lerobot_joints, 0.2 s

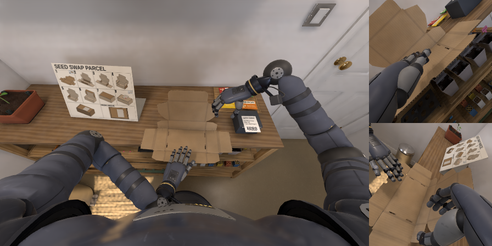R joints 41 45 -32 107 91 -88 -37, 457 -168 1032, -7 5 -100, 11 99 4, 49, tips 15 14 125, 21 78 126, 4 79 125, -13 77 122, -28 81 110. L joints 52 20 -130 129 -24 -101 108, 273 13 846, 29 -10 -95, -90 31 -31, 30, tips 55 -104 74, 27 -144 97, 4 -154 102, -17 -145 98, -40 -123 85. Torso joints 766. Base. Head 0 56. Camera 120 0 1465, 56 0 -83, 0 -100 0
{"right_j1.pos": 41.4, "right_j2.pos": 44.6, "right_j3.pos": -32.0, "right_j4.pos": 107.5, "right_j5.pos": 91.2, "right_j6.pos": -87.5, "right_j7.pos": -36.8, "right_grip.pos": 51, "right_thumb_x.pos": 15.3, "right_thumb_y.pos": 13.8, "right_thumb_z.pos": 124.7, "right_index_x.pos": 20.9, "right_index_y.pos": 77.7, "right_index_z.pos": 125.5, "right_middle_x.pos": 4.0, "right_middle_y.pos": 78.5, "right_middle_z.pos": 125.4, "right_ring_x.pos": -12.7, "right_ring_y.pos": 76.9, "right_ring_z.pos": 121.8, "right_little_x.pos": -27.6, "right_little_y.pos": 81.3, "right_little_z.pos": 109.5, "left_j1.pos": 51.5, "left_j2.pos": 20.2, "left_j3.pos": -129.7, "left_j4.pos": 129.5, "left_j5.pos": -24.0, "left_j6.pos": -100.6, "left_j7.pos": 108.1, "left_grip.pos": 31, "left_thumb_x.pos": 55.4, "left_thumb_y.pos": -104.2, "left_thumb_z.pos": 74.1, "left_index_x.pos": 26.8, "left_index_y.pos": -143.8, "left_index_z.pos": 96.7, "left_middle_x.pos": 4.5, "left_middle_y.pos": -153.7, "left_middle_z.pos": 101.6, "left_ring_x.pos": -17.2, "left_ring_y.pos": -144.6, "left_ring_z.pos": 97.6, "left_little_x.pos": -39.7, "left_little_y.pos": -123.2, "left_little_z.pos": 84.9, "t1.pos": 765.8, "forward.pos": 0.0, "left.pos": 0.0, "turn_left.pos": 0.0, "pan.pos": 0.0, "tilt.pos": 55.9}

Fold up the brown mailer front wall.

{"right_j1.pos": 40.1, "right_j2.pos": 42.3, "right_j3.pos": -34.8, "right_j4.pos": 109.2, "right_j5.pos": 86.4, "right_j6.pos": -85.1, "right_j7.pos": -35.1, "right_grip.pos": 35, "right_thumb_x.pos": 15.3, "right_thumb_y.pos": 23.8, "right_thumb_z.pos": 124.7, "right_index_x.pos": 20.9, "right_index_y.pos": 71.7, "right_index_z.pos": 125.6, "right_middle_x.pos": 4.0, "right_middle_y.pos": 69.0, "right_middle_z.pos": 125.4, "right_ring_x.pos": -12.7, "right_ring_y.pos": 70.6, "right_ring_z.pos": 121.8, "right_little_x.pos": -27.7, "right_little_y.pos": 70.8, "right_little_z.pos": 109.5, "left_j1.pos": 45.9, "left_j2.pos": 21.9, "left_j3.pos": -131.2, "left_j4.pos": 127.1, "left_j5.pos": -33.6, "left_j6.pos": -100.2, "left_j7.pos": 106.4, "left_grip.pos": 31, "left_thumb_x.pos": 55.4, "left_thumb_y.pos": -104.3, "left_thumb_z.pos": 74.1, "left_index_x.pos": 26.7, "left_index_y.pos": -143.7, "left_index_z.pos": 96.9, "left_middle_x.pos": 4.6, "left_middle_y.pos": -153.8, "left_middle_z.pos": 101.5, "left_ring_x.pos": -17.2, "left_ring_y.pos": -144.5, "left_ring_z.pos": 97.6, "left_little_x.pos": -39.8, "left_little_y.pos": -123.1, "left_little_z.pos": 84.5, "t1.pos": 766.2, "forward.pos": -0.1, "left.pos": 0.0, "turn_left.pos": 0.0, "pan.pos": 0.1, "tilt.pos": 55.9}
